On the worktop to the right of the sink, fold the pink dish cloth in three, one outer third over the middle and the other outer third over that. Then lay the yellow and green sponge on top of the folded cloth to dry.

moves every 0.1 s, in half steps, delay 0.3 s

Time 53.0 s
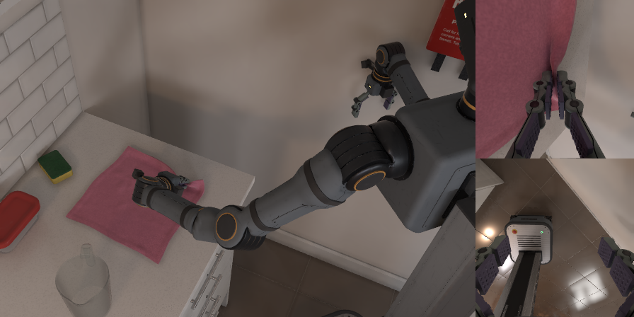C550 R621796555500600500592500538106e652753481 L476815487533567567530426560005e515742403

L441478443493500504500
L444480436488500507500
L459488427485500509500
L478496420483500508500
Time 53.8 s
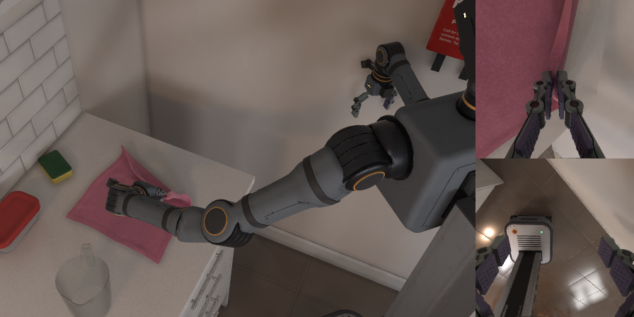C550 R621796555500600500592500538106e652753481 L461811470530574560533433566005e509734397

L526506463
hold
L508500492
hold
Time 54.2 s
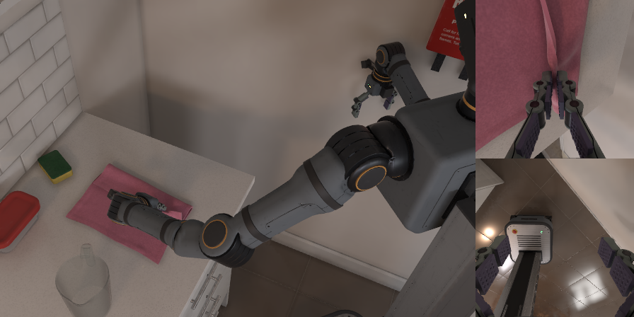C550 R621796555500600500592500538106e652753481 L463813460527580554536440571005e509732388

hold
hold
hold
L506492502500500500513
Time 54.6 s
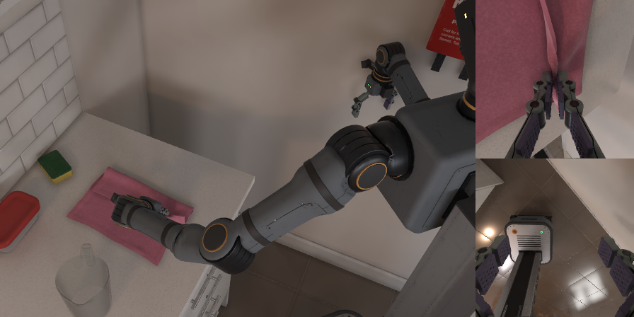C550 R621796555500600500592500538106e652753481 L465814458526581553536441572005e509730385

L507488506500500500517
L507488506
L504488501499500502513
L497486487493500504500
L489484472485500509504
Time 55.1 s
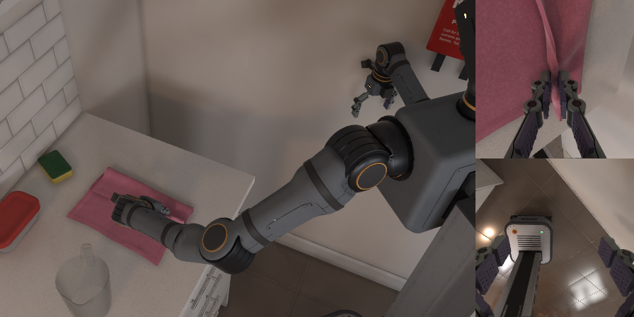C550 R621796555500600500592500538106e652753481 L466813459526581553536441572018e509730385

L481488456476500512500
L475494446467500516506
L469500436459500520500
L462504430453500523503
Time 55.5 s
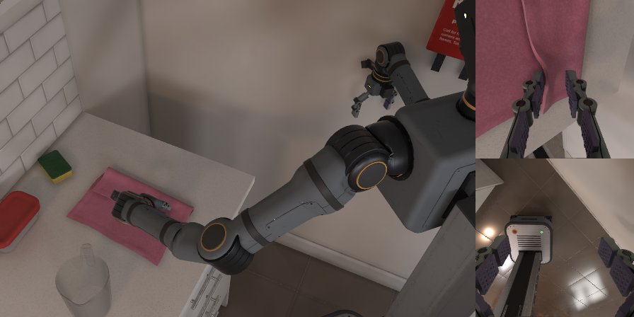C550 R621796555500600500592500538106e652753481 L465811457524584549537445575030e507727382

L462508426453500523500
L461510428455500523500
L466512433461500521500
L472512443467500516500
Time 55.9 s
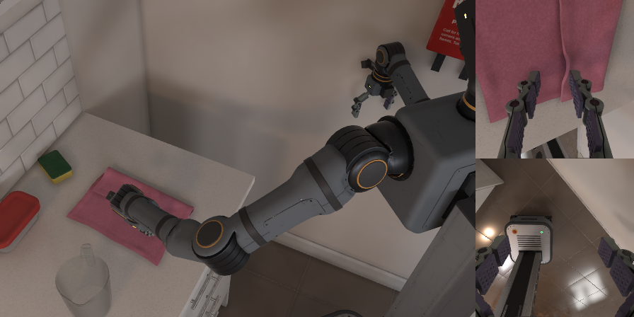C550 R621796555500600500592500538106e652753481 L459812447515594530542467584038e505723381

L483508461479500511500
L493504478
hold
hold
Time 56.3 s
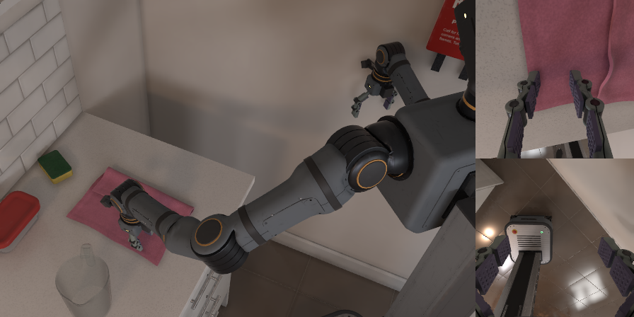C550 R621796555500600500592500538106e652753481 L453814437505599510545489589038e506724381

hold
L501504496
L500510492
L500514492
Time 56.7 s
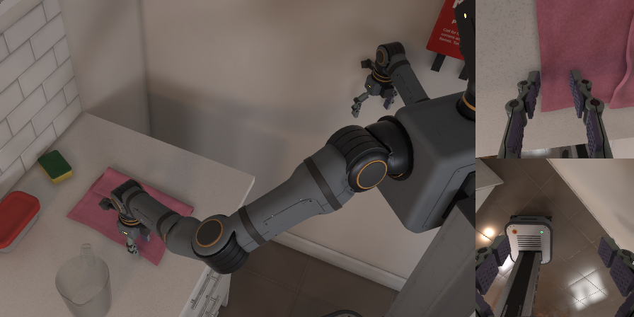C550 R621796555500600500592500538106e652753481 L453815436503600507545493589038e506724381

L501514496500500500490
L503510503
L506504508
L508500508
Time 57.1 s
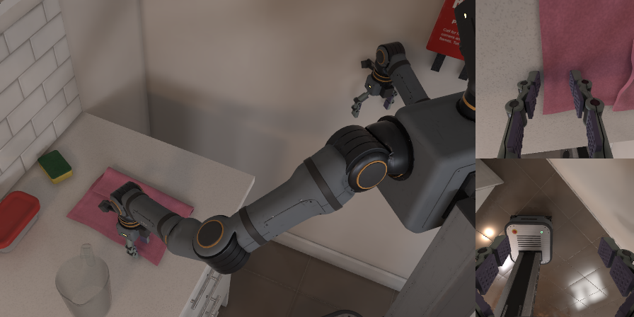C550 R621796555500600500592500538106e652753481 L452817435503600507545493589038e506726382

hold
hold
L502500499500500500495
hold
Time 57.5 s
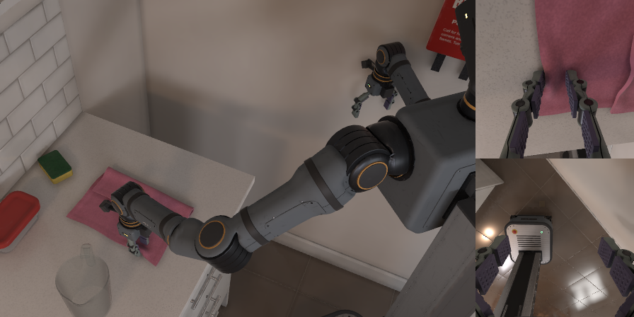C550 R621796555500600500592500538106e652753481 L453817436503600507545493589028e507727383

hold
hold
hold
hold
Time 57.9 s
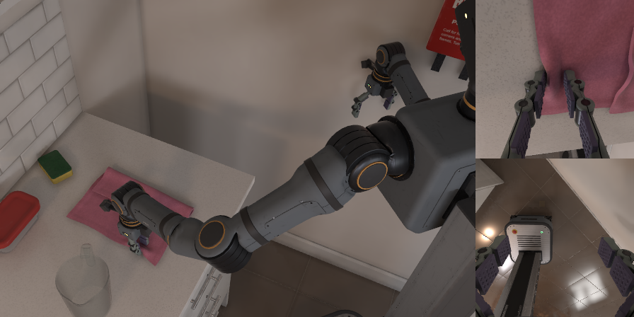C550 R621796555500600500592500538106e652753481 L453817436503600507545493589023e507727383

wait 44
L504500499497500503500
L506498500485500509500
L507494504472500513500
L507492506462500519500
L507490506455498521497
L506490508452498525500
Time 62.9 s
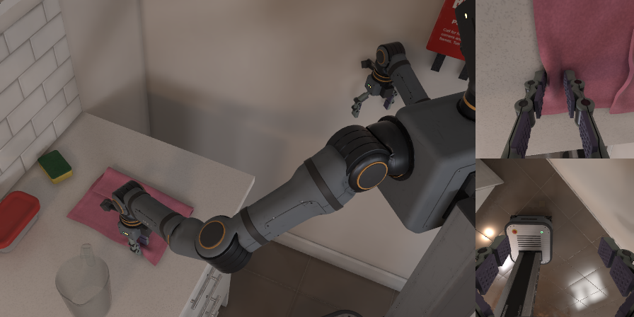C550 R621796555500600500592500538106e652753481 L453817436502600505545495589024e507727383

L506490508452500525494
L508490510452500525500
L508490510452500525497
L510492511452500525500
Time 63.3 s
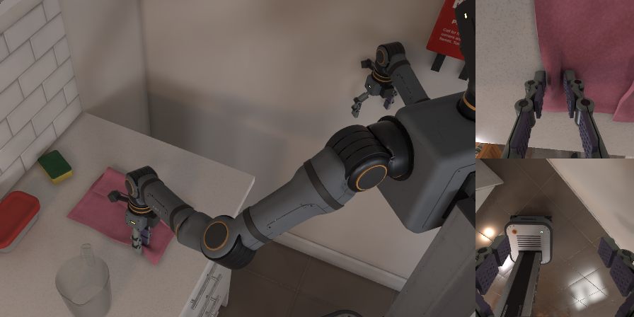C550 R621796555500600500592500538106e652753481 L453816437491598481544521587018e511736392

L510494511452500525497
L512494511455500523500
L512496511457500522494
L510498511464500519494
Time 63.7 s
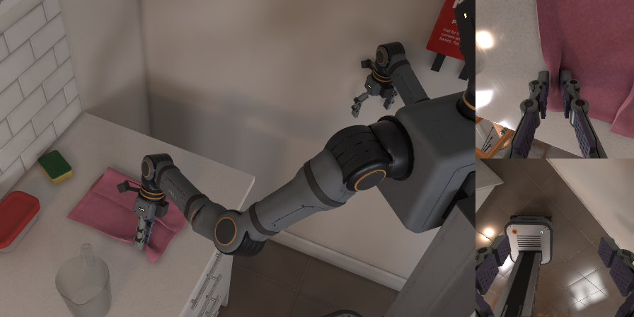C550 R621796555500600500592500538106e652753481 L454815439479588458540547579013e518744405

L510500511471500515500
L508496510478500513500
L508492508485502509500
L507492506490502506500
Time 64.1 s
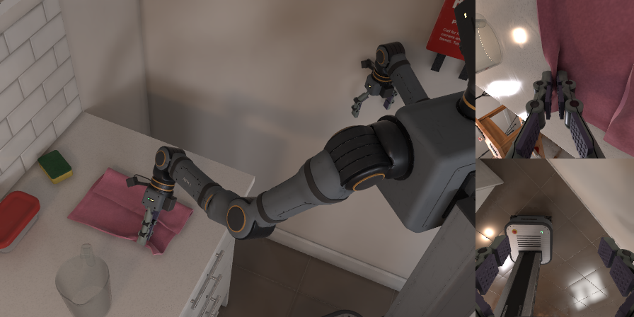C550 R621796555500600500592500538106e652753481 L455815441470574440533567566004e523748417

L506494502495502503490
L504496499498500501500
hold
hold
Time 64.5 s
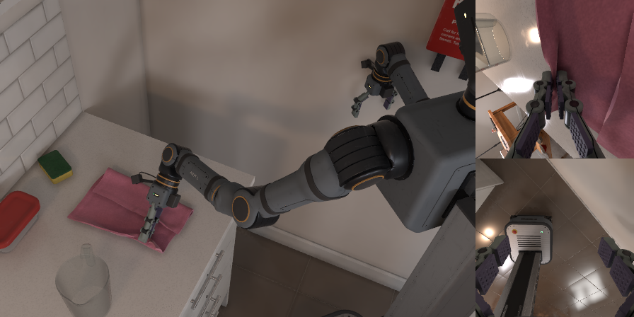C550 R621796555500600500592500538106e652753481 L456815442467568434530574560004e525748422

hold
hold
hold
hold
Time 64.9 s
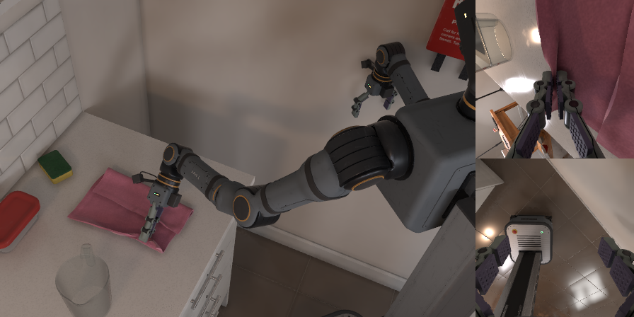C550 R621796555500600500592500538106e652753481 L456815442467567434530574560004e525748422

L501498496
hold
hold
L502496499
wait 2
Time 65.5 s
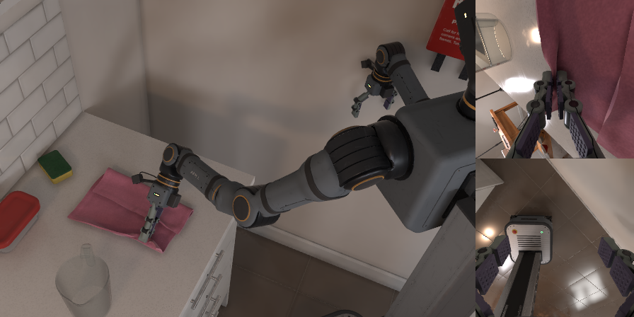C550 R621796555500600500592500538106e652753481 L456815442467567434530574560004e525748422

L506496510
L506496524
L508490541
L506484555
L507476568
L508472579504500499500
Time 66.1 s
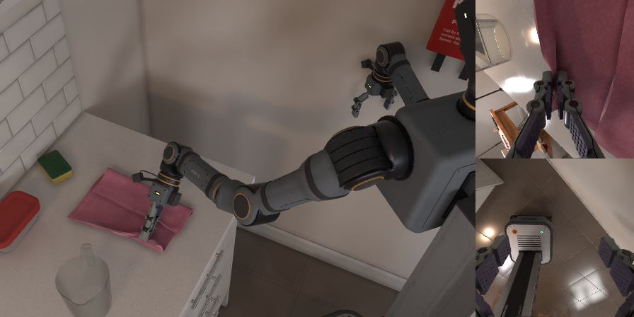C550 R621796555500600500592500538106e652753481 L456815445467567434530574560004e525747425

L512472588509500498500
L520474590514500495500
L536482584514500493500
L551488573517502492500
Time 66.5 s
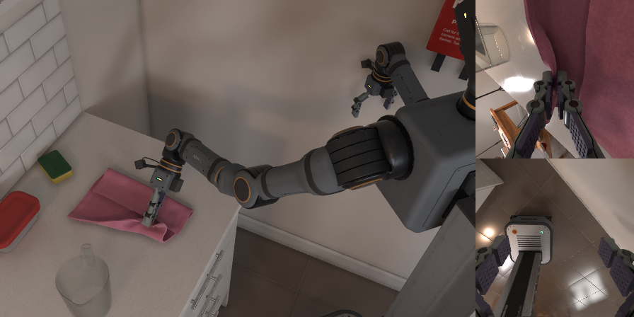C550 R621796555500600500592500538106e652753481 L457812457467568435530573561004e525743436

L566498557517502492500
L572504540517500490500
L571510523517500492500
L563510510515498491500
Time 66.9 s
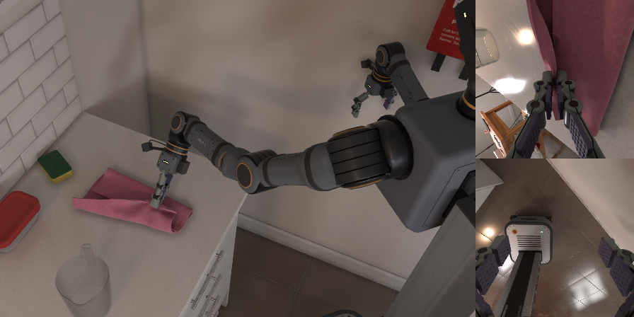C550 R621796555500600500592500538106e652753481 L462810468469574440533567566004e526741441

L545508503
hold
L511500499502500499500
hold
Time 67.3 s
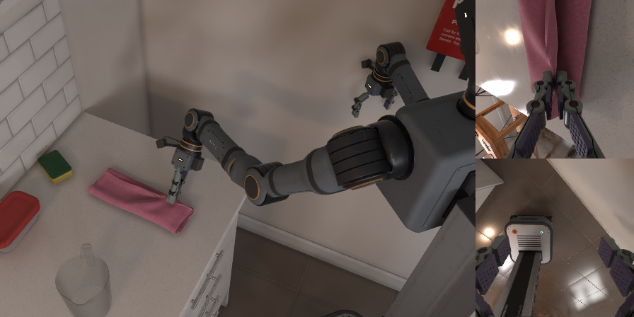C550 R621796555500600500592500538106e652753481 L473811473473580447536560572004e532747436

hold
hold
L500494492500500500514
L497490489500500500518
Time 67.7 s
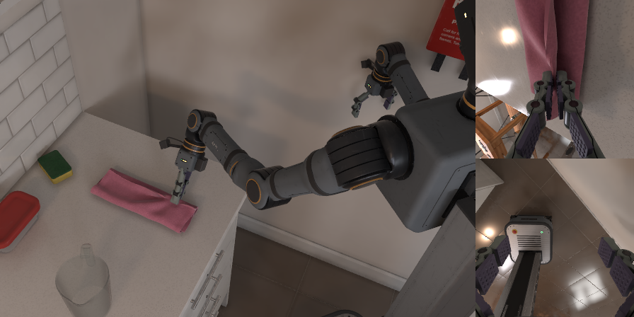C550 R621796555500600500592500538106e652753481 L474812473473581448536559572004e532748435

L498488491
L501490496502500499515
L508488510507500496500
L515484522514500493500
R503498497 L514470524524500488500
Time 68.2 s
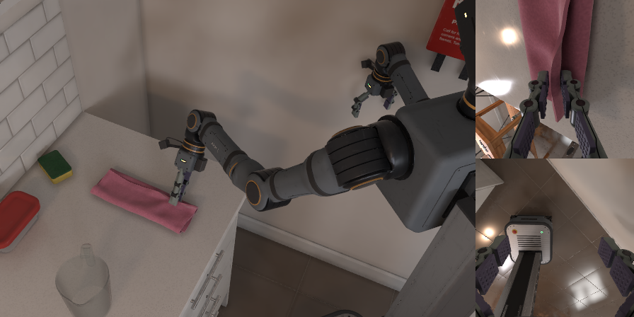C550 R621796555500600500592500538106e652753481 L474811472473581447536559572021e532748434

R504498493 L508460519533500486511
R508498486 L479460509539506494500
R510498478 L448468507543514503517
R511498472 L413480508546520514500
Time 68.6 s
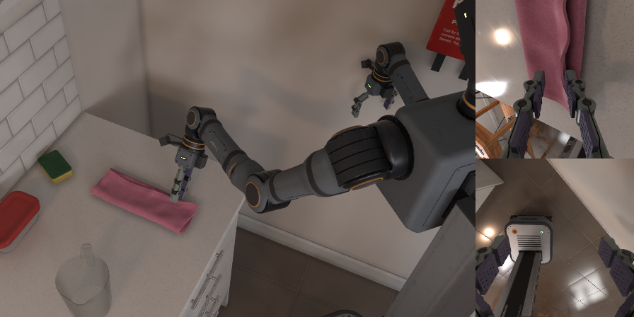C550 R621796555500600500592500538106e652753481 L475808475477586454538551577027e531749431

R512498470 L387486512549524519516
R514498469 L371490512550524523500
R515498467 L362492513549524525513
R517498467 L360492513547524525500
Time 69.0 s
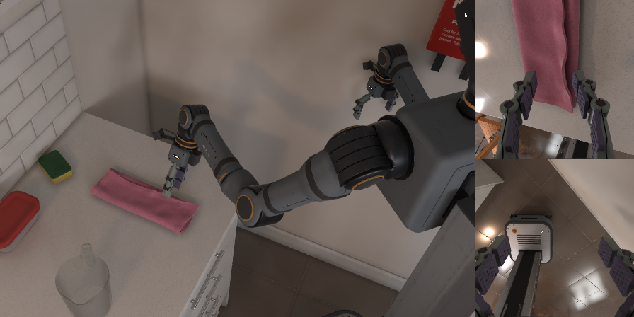C550 R622796552500600500592500538106e653754478 L467804476473593477544534583049e524748419

R517498467 L360492513545522526512
R516500469 L363492511542522528500
R513500473 L365492512540520527509
R512500478 L378492509537518526500
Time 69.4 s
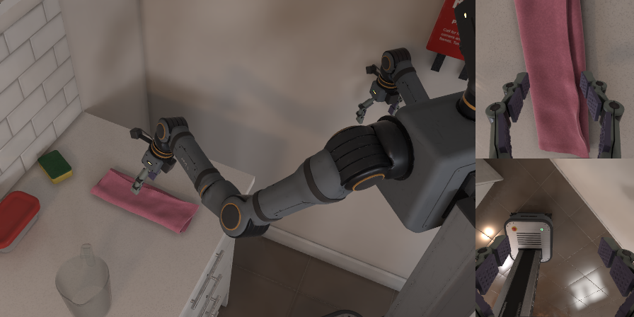C550 R624796548500600500592500538106e655756474 L448803479462593501550520584066e517744412

R508500486 L395490506531514523500
R506500491 L431492503522508518500
L463492499
hold
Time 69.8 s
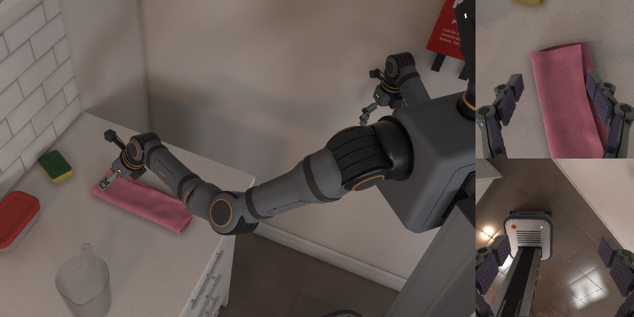C550 R626796544500600500592500538106e656758470 L427803481453584525558508581080e512739411

hold
hold
R502498499
hold
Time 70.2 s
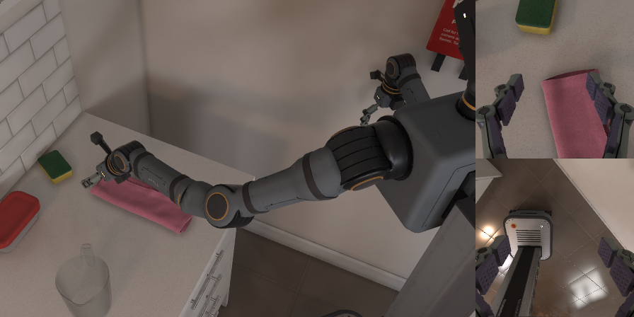C550 R626796543500600500592500538106e657758469 L418802482448578535560505580080e510737413

hold
R503498497 L504496501
R505496497 L504496501500502500500
hold
hold
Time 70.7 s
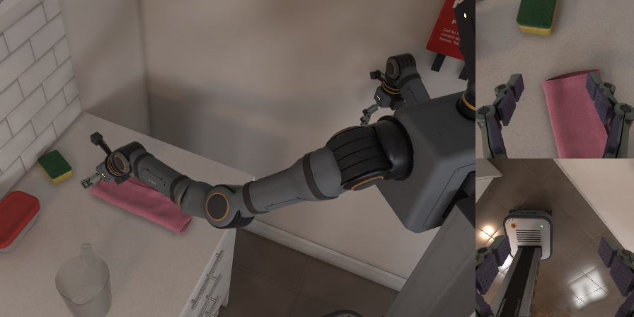C550 R626796543500600500592500538106e657758469 L418803482447578535560505580080e510737413

hold
hold
R502500499
R502502499
R502504499e497504503 Le499504504
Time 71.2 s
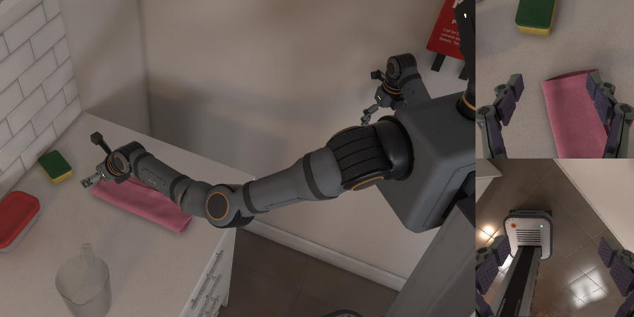C550 R626796542500600500592500538106e657758469 L418803482448578535561505579080e510736413

R502508499e497510503
R502512499e497514503
R502516499e497518503 L502496499e497516495
R502520499e497522503 Le495518495
R502524499e497526503 Le496522493
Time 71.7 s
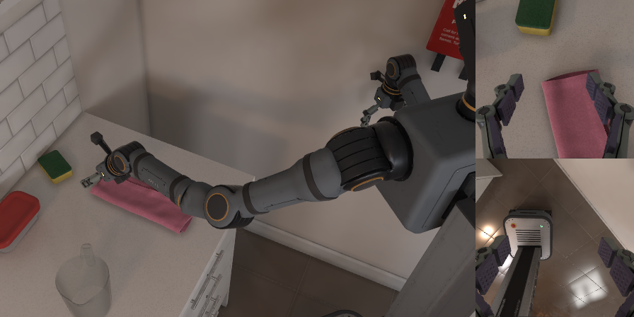C550 R626797542500600500592500538106e657759469 L418803482448578535561505579080e510738412

R502528499e497530503 Le494524490
R502532499e497534503 L502494499e493526488
R502536499e499536504 Le493528488
R502540499e499540504 Le491530487
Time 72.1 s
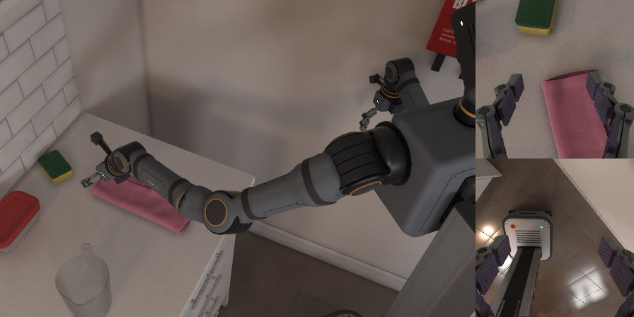C550 R626801542500600500592500538106e657762469 L418803482448578535561505579080e509740411

R502542499e499544504 Le491532487
R502546499e499546504 Le489534487
R504548499e499550504 Le489536487
R502550499e499552504 Le487536486
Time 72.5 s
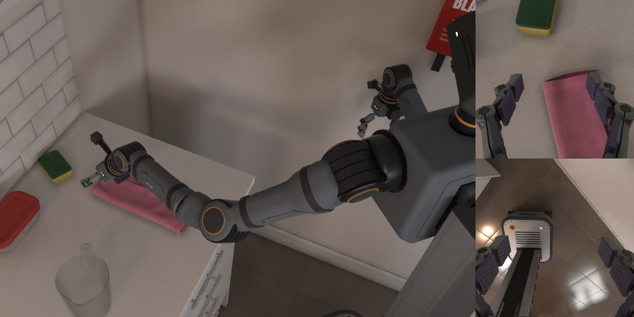C550 R626806542500600500592500538106e657767469 L418802482448578535561505579080e508744408

R502552499e499554504 Le487538488
R502556499e498556501 Le487538488
R502558499e498556501 Le486538490
R502560499e499556502 Le486536490
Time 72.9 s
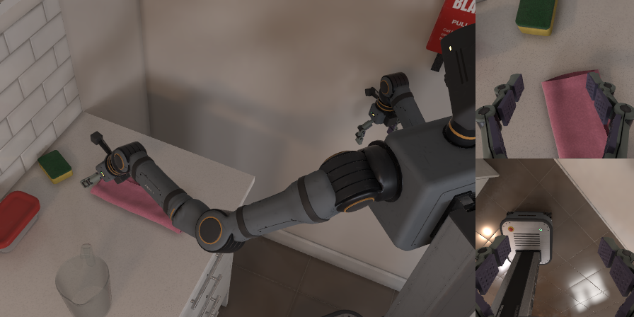C550 R626815542500600500592500538106e657777469 L418802482448578535561505579080e505751404

R502560499e499556502 Le487536493
R502562499e499556502 Le487536493
R502562499e499556502 Le487536495
R502562499e499556502 Le487536495
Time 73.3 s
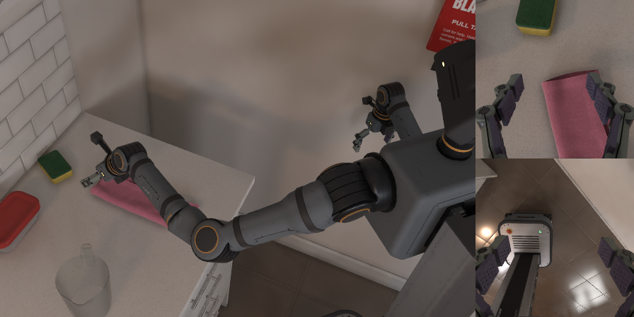C550 R626824542500600500592500538106e657784469 L418802482448578535561505579080e504755403

R502560499e499556502 Le488536497
R502556499e499556502 Le488536497
R502556499e499556502 Le488536499
R502556499e499556502 Le490536499
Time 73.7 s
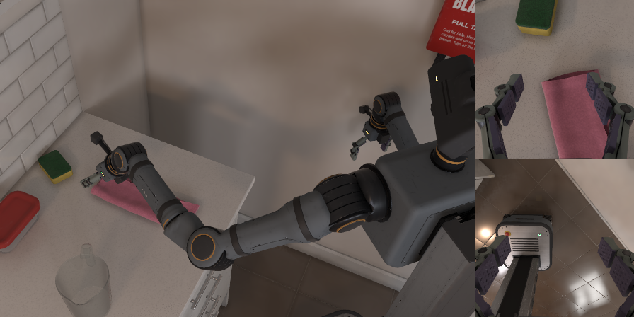C550 R626835542500600500592500538106e657795469 L418802482448578535561505579080e501761400

R502554499e497556503 Le489536501
R502556499e497556503 Le489538503
R502554501e497558503 Le491540504
R502556501e497558503 L502496499e490540506
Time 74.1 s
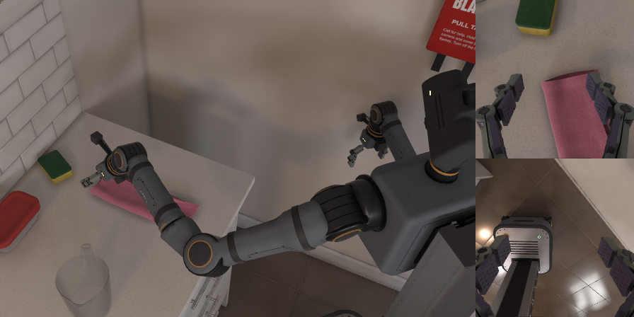C550 R626843542500600500592500538106e657802469 L418802482448578535561505579080e500765399

R502556501e499558504 Le492542506
R502556499e499558502 Le492542508
R502554499e499558502 Le492544508
R502552499e498558501 Le493544511
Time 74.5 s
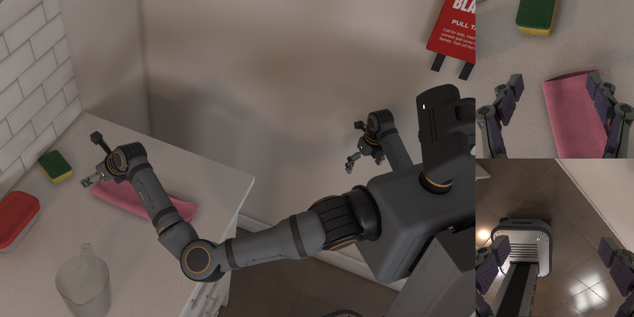C550 R626851542500600500592500538106e657811469 L418802482448578535561505579080e498770399

R502550499e497558503 Le495546513
R502546499e497556503 L502498499e494546515
R502542501e497550503 Le496544515
R502540501e497544503 Le496538515
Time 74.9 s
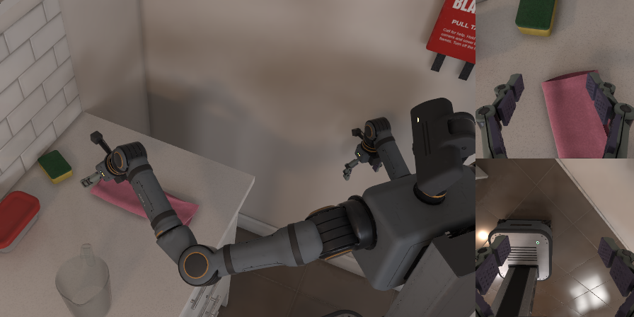C550 R627860542500600500592500538106e657820469 L418802482448578535561505579080e496776399

R502536501e497538503 Le496534514
R502534499e498534501 Le498532514
R502530499e498530501 Le498530514
R502526499e498528501 Le498526514
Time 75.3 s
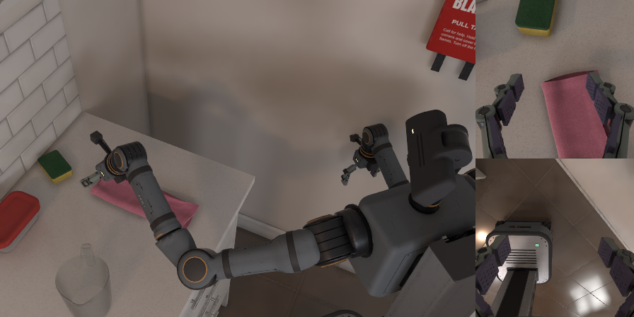C550 R627867542500600500592500538106e657828469 L418802482448578535561505579080e495783401

R502524499e498522501
R502518499e498518501
R502514499e498514501
R502510499e498510501 L503500497
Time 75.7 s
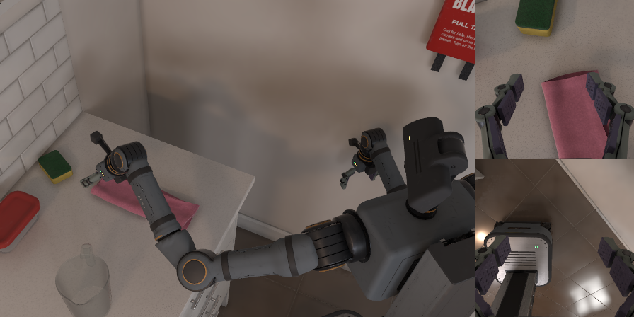C550 R627872542500600500592500538106e657834469 L418802482448578535561505579080e495788403

hold
hold
hold
L501498498502500501504
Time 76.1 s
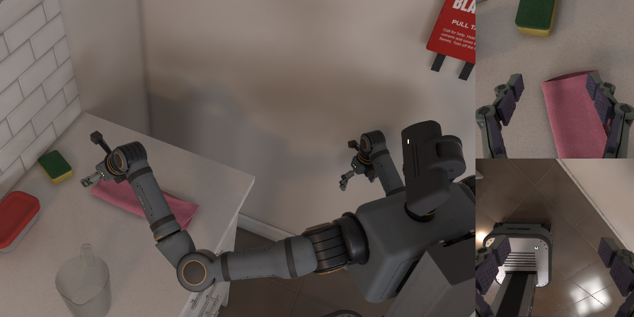C550 R627874542500600500592500538106e657836469 L418802482448578535561505579080e495789403

L480496499507506504500
L454498500514512510506
L427500502523518516500
L408502503529520522500
L406506502527518522500
